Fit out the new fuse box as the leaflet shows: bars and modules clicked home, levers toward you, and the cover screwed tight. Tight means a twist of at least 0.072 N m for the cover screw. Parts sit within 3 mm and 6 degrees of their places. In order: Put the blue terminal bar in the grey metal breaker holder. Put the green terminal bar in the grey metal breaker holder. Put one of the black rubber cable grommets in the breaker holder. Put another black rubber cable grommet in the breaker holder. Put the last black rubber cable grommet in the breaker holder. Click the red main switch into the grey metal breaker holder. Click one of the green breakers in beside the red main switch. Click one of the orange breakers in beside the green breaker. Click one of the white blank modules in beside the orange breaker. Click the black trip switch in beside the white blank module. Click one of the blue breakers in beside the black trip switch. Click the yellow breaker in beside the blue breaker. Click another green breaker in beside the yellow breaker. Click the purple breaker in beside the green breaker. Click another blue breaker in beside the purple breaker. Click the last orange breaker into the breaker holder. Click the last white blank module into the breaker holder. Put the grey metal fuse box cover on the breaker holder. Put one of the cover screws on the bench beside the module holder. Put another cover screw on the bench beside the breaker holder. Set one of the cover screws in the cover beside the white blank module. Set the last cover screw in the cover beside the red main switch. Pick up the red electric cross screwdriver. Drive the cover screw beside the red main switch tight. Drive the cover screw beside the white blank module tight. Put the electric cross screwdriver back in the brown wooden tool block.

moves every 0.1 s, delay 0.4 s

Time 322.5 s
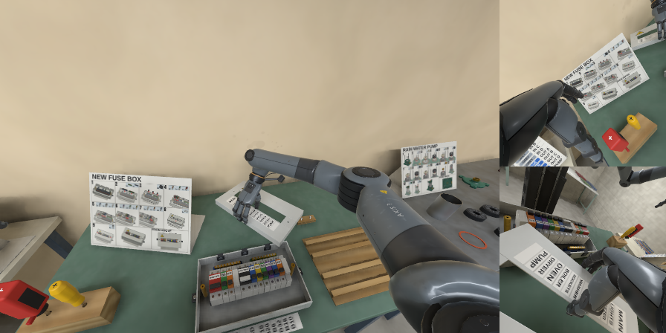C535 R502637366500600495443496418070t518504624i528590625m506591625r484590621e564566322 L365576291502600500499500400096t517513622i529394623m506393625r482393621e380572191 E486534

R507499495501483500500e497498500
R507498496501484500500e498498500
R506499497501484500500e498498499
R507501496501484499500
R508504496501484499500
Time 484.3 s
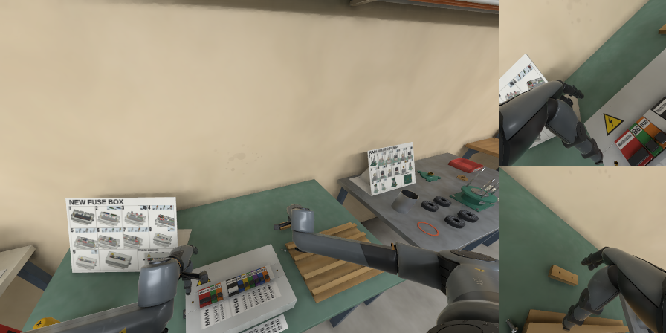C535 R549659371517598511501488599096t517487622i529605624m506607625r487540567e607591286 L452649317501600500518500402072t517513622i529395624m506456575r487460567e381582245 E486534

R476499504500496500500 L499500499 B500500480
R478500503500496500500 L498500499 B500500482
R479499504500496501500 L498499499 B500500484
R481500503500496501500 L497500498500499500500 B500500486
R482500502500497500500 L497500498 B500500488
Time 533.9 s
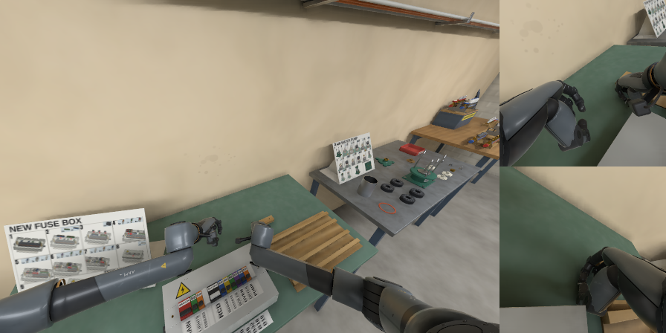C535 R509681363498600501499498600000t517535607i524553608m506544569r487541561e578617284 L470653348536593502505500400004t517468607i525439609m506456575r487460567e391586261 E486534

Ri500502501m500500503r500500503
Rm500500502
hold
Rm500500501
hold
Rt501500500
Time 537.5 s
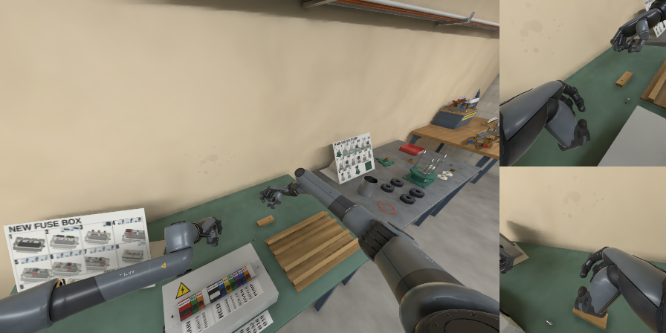C535 R521650388440569459442499582007t517530608i525563609m506544575r487540566e582594305 L470653348536593502505500400004t517468607i525439609m506456575r487460567e391586261 E486534

Rt500486512i501518514m500505522
Rt500472516i503533515m500529543
Rt500464510i503533508m500552543
Rt500471503i502524500m500552526
Rm500537507
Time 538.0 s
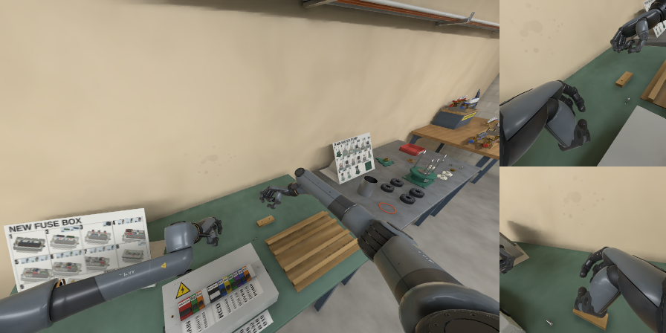C535 R521649389441569459443499582014t517526613i526569617m506544582r487540566e582594306 L470653348536593502505500400004t517468607i525439609m506456575r487460567e391586261 E486534

Rt500493499m500518500
hold
Ri500501500
hold
hold
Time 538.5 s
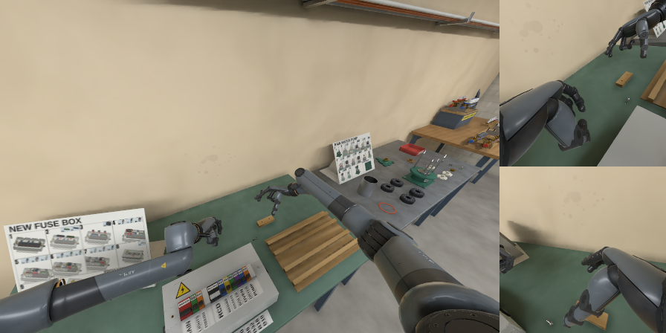C535 R521649389441569459443499582096t517488622i529605624m506604625r487540566e582594306 L470653348536593502505500400004t517468607i525439609m506456575r487460567e391586261 E486534

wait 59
Rt500512502i499495501m500495500 L506501502500497502500
Rt500517502i499489501m500489500 L513502505499493504500
Rt500516501i499490500m500489500 L521504509498489506500
Rt500511500i499492499m500489500 L527506511498486507500e532513525
Rt500511500i499493499m500488500 L529506511498484508500
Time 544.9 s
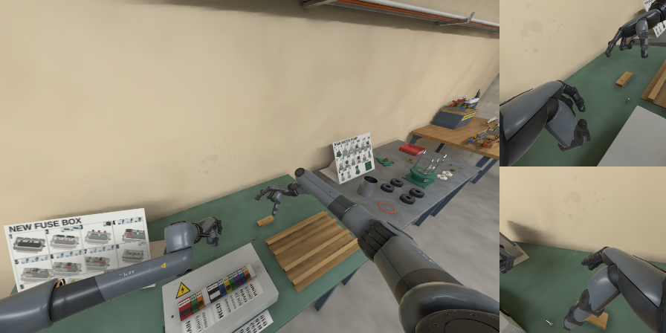C534 R522649389441569459443499582096t517489622i529603625m506606625r487540566e582594306 L471653349535594502506500400004t517468607i525439609m506456575r487460567e392587262 E486534

Rt500514500i499489500m500488500 L529506511498484508500
Rt500515500i499489500m500488500 L528506512498484508500
Rt500511500i499489500m500488500 L528506512498484508500
Rt500509500i499488500m500488500 L528506511498485508500
Rt500508500i499488500m500488500 L527508510498487507500e551501517
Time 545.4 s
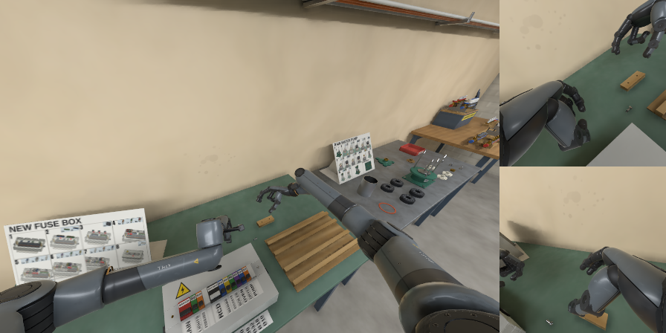C535 R521650389441569459443499582058t517512624i527587625m506587625r487540566e581594305 L483657354522597505531498405004t517468607i525439609m506456575r487460567e409594273 E486534

Rt500508500i499487500m500488500 L523512509498489506500e546499512
Rt500502499i500498499m500497499 L519516507498492505500
Ri500498500m500498500 L517518505498494504500
Rt500500499i500498500m500499500 L516518504498495504500
Rt501505499i500495499m500496499r500500499 L513518503498496503500e534497501
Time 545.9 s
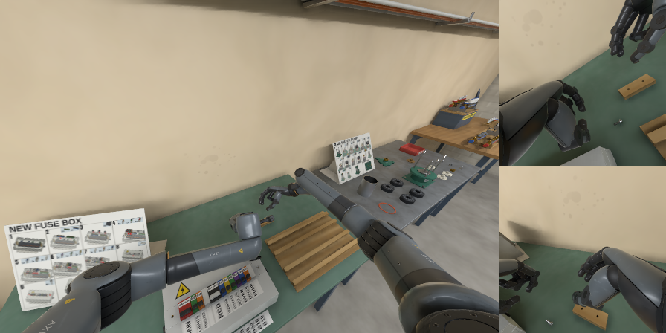C535 R521650389441569459443499582024t517528624i525568625m506568625r487540566e581594306 L497661360508600505555500416004t517468607i525439609m506456575r487460567e435596283 E486534

Rt500499501i500498500m500498500r500500501 L510518503499497502500e528493501
Rt500498501i500499500m500499500 L505516502e519494501
Rt500501500i500498500m500498500r500500499 L501515501e512495501
Rt500501500i500499500m500499500r500499500 L499515500e509497500
Rt500505499i500498499m500498499r500500499 L500514499e509498500
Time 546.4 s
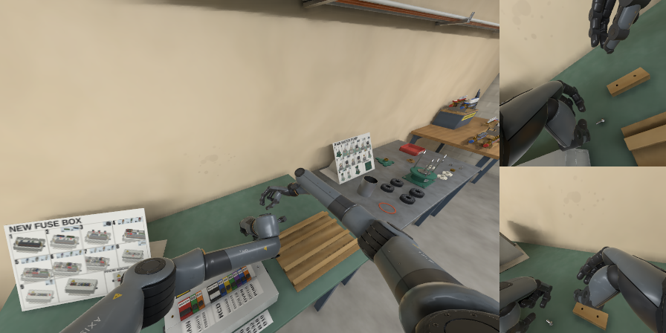C535 R521649389441569459443499582017t517530623i525563624m506564624r487540566e581594306 L504671362501600501562500422004t517468607i525439609m506456575r487460567e455595284 E486534

Rt500501500i500501500m500500501r500500501 L500512499e508499499
Rt500502500i500499500m500499500r500501500 L500509500e506500499
Rt500503499i500499500m500498499r500500498 L500504500
Rt500499501i500501501m500501500r500500501
Ri500501500m500501500r500500501
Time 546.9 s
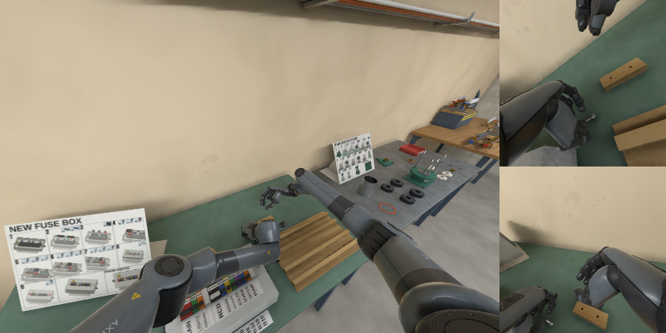C535 R521650389441569459443499582014t517532623i525562624m506563624r487540566e581594306 L505679362501600501562500422004t517468607i525439609m506456575r487460567e461594283 E486534

hold
Rt500499500
L500502500
L500503499
L500504499
L500504500
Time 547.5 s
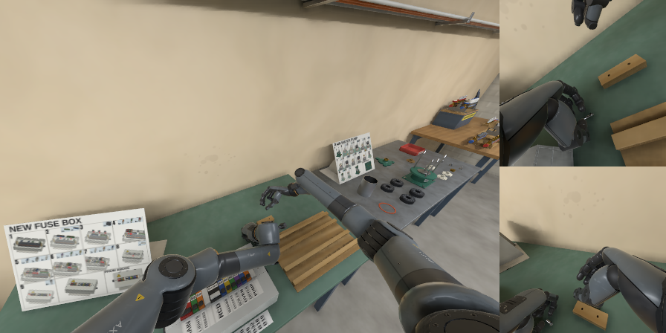C535 R521649389441569459443499582016t517530624i525563624m506563624r487540567e582594306 L505680363501600501562500422004t517468607i525439609m506456575r487460567e461594283 E486534

L500504500
L500503499
hold
Lt501501501
L499501500i500500501
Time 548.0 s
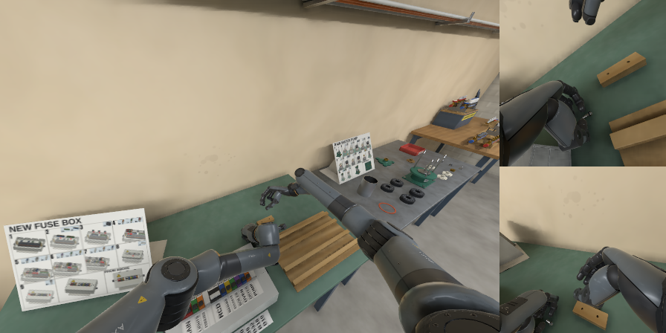C535 R521649389441569459443499582016t517530624i525563624m506563624r487541567e582594306 L505682363501600501562500422004t517468607i525439609m506456575r487460567e463595282 E486534

hold
Lt500498501i500502501
L500502500t500496500i500505500
hold
Lt500496500i500505500
Li500505500
hold
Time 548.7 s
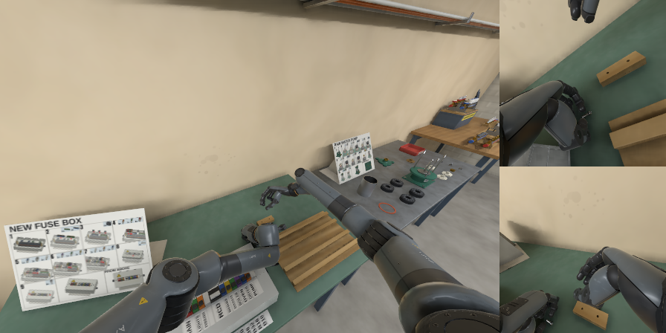C534 R521649389441569459443499582016t517530624i525563624m506563624r487541567e581594306 L504682363501600502562501422003t517467607i525440609m506456575r487460567e463595282 E486534

Lt500498500i500504500
Lt500497501
Lt500501500i500501500
Lt500499499i500502498m500500498r500500498
Lt501498499i500503498m500500497r500500497
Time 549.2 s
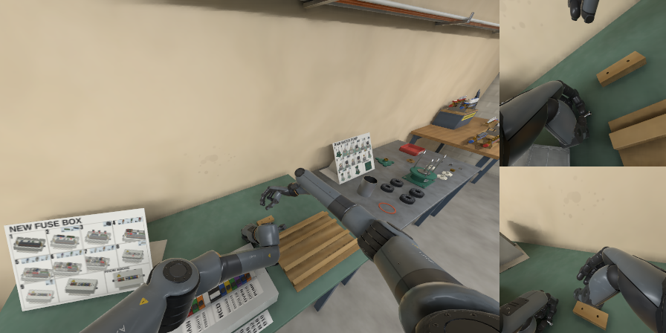C534 R521649389441569459443499582016t517530624i525563624m506563624r487541567e581594306 L505682363501600502562501422000t517463607i524448608m506456575r487460567e463595282 E486534

Li500503498
Lm500500497r500500497
Lm500500497r500500497
hold
Lm500500497r500500497
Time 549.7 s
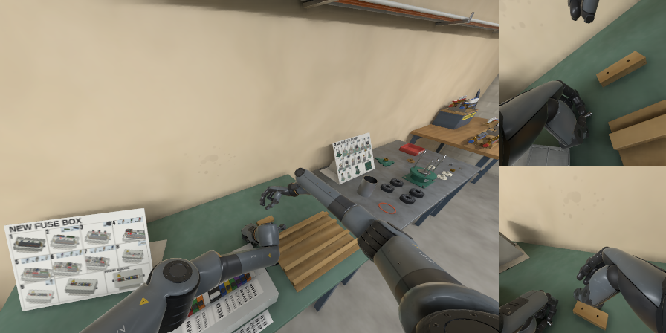C535 R521649389441569459443499582016t517530624i525563624m506563624r487541567e581594306 L504682363501600502562501422000t517463607i524448608m506456572r487460564e463595282 E486534

hold
Lm500500497r500499498
hold
hold
L500499499m500499499r500499499
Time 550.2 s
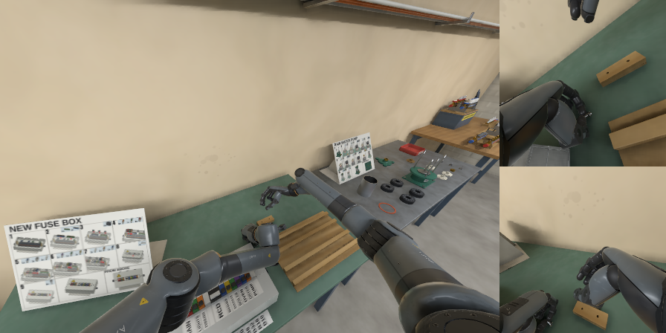C534 R521649389441569459443499582016t517530624i525563624m506563624r487541567e581594306 L505682363501600502562501422000t517462607i524448608m506456568r487460560e463595282 E486534

L500496499
L500494500
L499494500
L500496500
hold
hold
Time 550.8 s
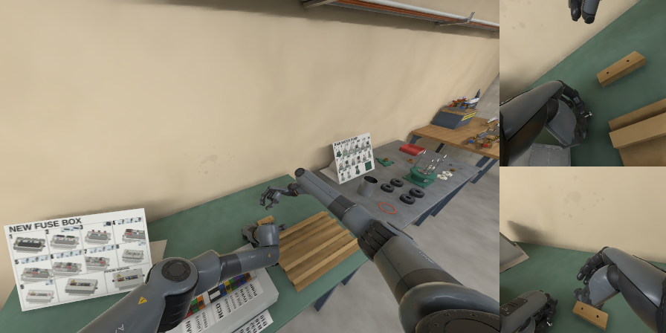C535 R521650389441569459443499582016t517530624i525563624m506563624r487541567e581594306 L505681362501600501562500422000t518462607i524448608m506455565r487458558e462594283 E486534

hold
L499497500500500499500
L498494501501501498500
L497490503502502497500
L497488503503502496500
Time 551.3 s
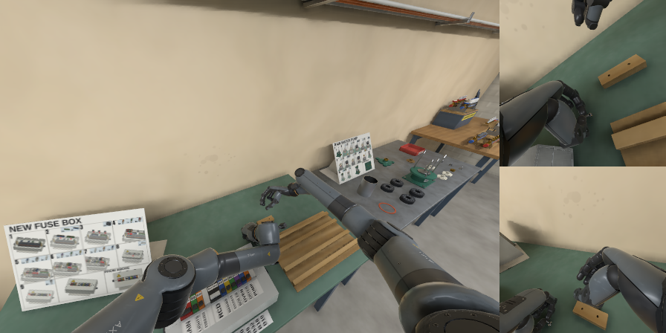C535 R521649389441569459443499582016t517530624i525563624m506563624r487541567e581594306 L505680362501600501562500422000t518462607i524448608m506455565r487458558e461594283 E486534

L496489503503502494500
L495490502503502492500e472493506
L493492502503503489500
L492494502503503485500
L491496501503503483500
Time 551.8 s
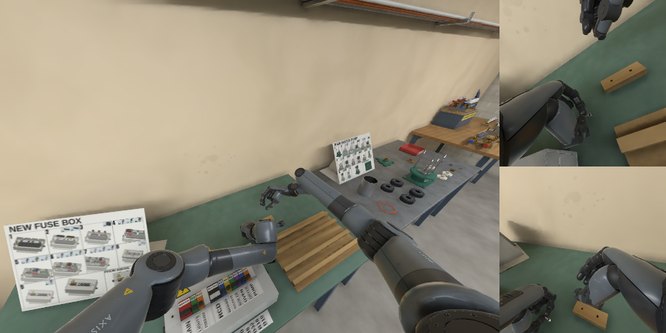C535 R521649389441569459443499582016t517530624i525563624m506563624r487541567e581594306 L504676364506600505560500420000t518462607i524448608m506455565r487458558e451592286 E486534

R499500499 L491497501503504483500
R497500494503500500500 L491497502503504483500
R494500488507500501500 L491497502503503483500e470503490
R491500483510500502500 L492496502504503483500e473503489
R488499479512500503500 L492496501504504483500t500497499
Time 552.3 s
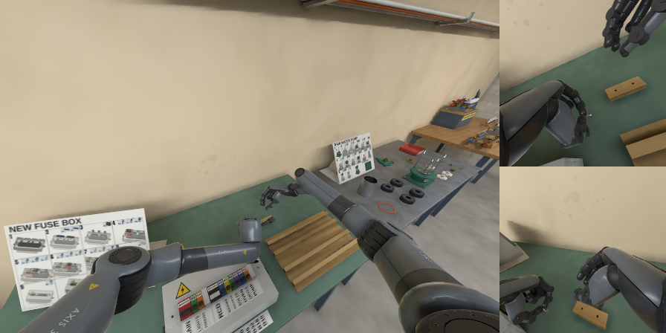C535 R521650389441569459443499582016t517530624i525563624m506563624r487541567e582594305 L501672365530595510555491417000t518462607i524448608m506455565r487458558e433592285 E486534

R486499477513500503500 L491497501503504483500
R485500477513500503500 L491497502503504483500
R486500478513500503500e515507479 L491497503503503483500
R486501478513499503500e513506480 L492497503503503483500
R487501479512499503500 L493498502503503486500
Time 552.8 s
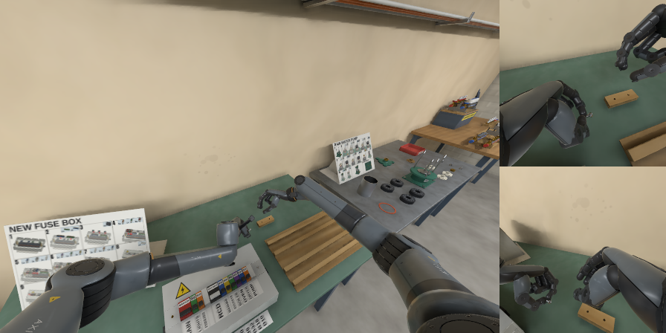C535 R517650381439573471443484580016t517530624i525563624m506563624r487541567e592599295 L497670366558580512544481413000t518462607i524448608m506455565r487458558e419594279 E486534

R487502481510500503500 L494499501503502489500
R488504487507500502500
R490507493 L499500500
R491509498 L500501500500500499500
R491511499
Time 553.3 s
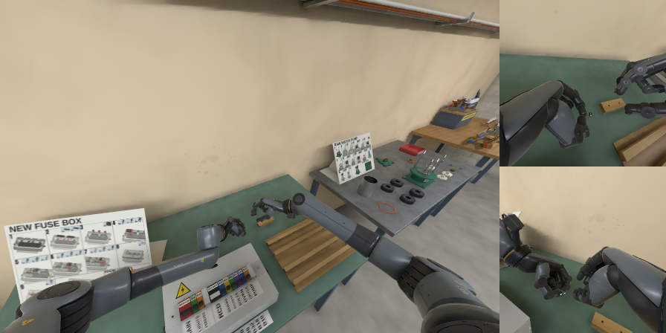C535 R509650370435575488444463574016t517530624i525563624m506563624r487541567e598603284 L494667367579560512533475409000t518462607i524448608m506455565r487458558e414600272 E486534

R491511499
R492510499
R493508499
R494507499
hold
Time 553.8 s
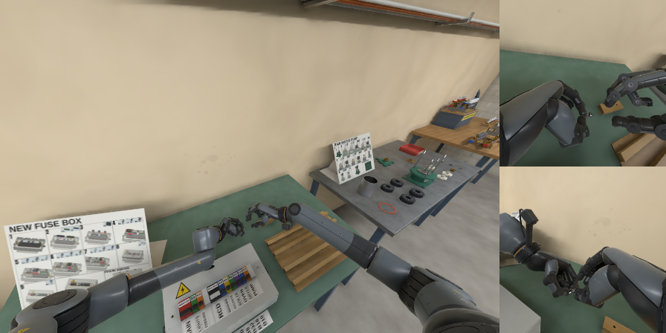C535 R504654367434575491444460572016t517530624i525563624m506563624r487541567e595607283 L494668367582557512531474409000t518462607i524448608m506455565r487458558e414601271 E486534

hold
hold
hold
R499502499 L500499500
R498503499
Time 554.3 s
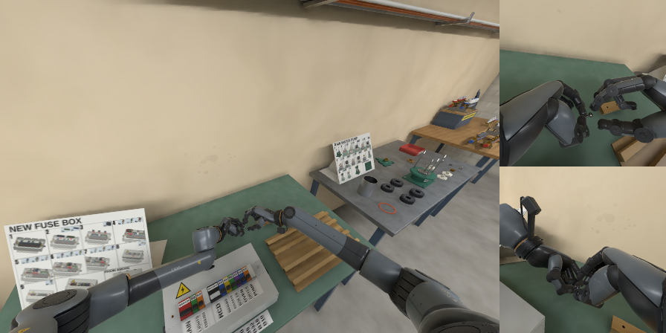C535 R501658367434575491444460572016t517530624i525563624m506563624r487541567e593608284 L494668367582557512531474409000t518462607i524448608m506455565r487458558e414601271 E486534

R497504499
R497504500
R497504500
R497503500
R497503499
R497503499
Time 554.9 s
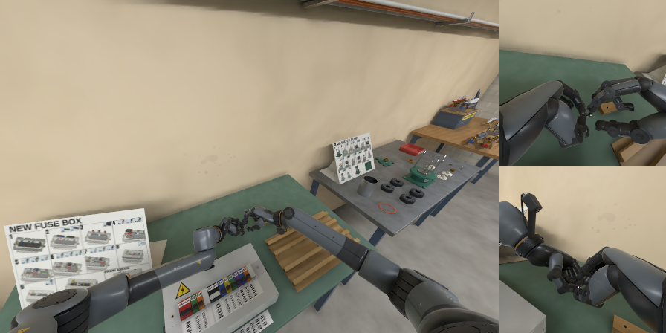C535 R500659367434575491444460572016t517530624i525563624m506563624r487541567e592609284 L494667367582557512531474409000t518462607i524448608m506455565r487458558e414601271 E486534

hold
hold
Rm500500501
hold
Rt500503500i500499500m500498500
